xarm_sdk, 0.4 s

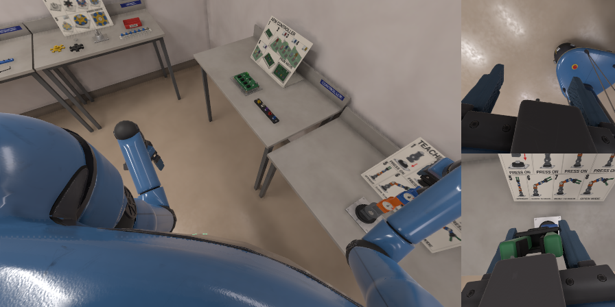R 542 -497 1132, 43 -31 -85, -57 -82 1, 57. L 345 489 954, 0 0 -100, 0 -100 0, 94. Base. Camera 94 23 1681, 49 18 -85, 34 -94 0
right.set_servo_cartesian([542.0, -497.1, 1132.0, 179.1, -31.6, -33.9])
right.set_gripper_position(515)
left.set_servo_cartesian([345.0, 488.6, 954.4, 180.0, 0.0, 0.0])
left.set_gripper_position(850)
base.move(0.0, 0.0, 0.0)

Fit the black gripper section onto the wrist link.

right.set_servo_cartesian([535.5, -514.5, 1121.3, 179.3, -31.6, -39.3])
right.set_gripper_position(426)
left.set_servo_cartesian([344.9, 489.0, 954.3, 180.0, 0.0, 0.0])
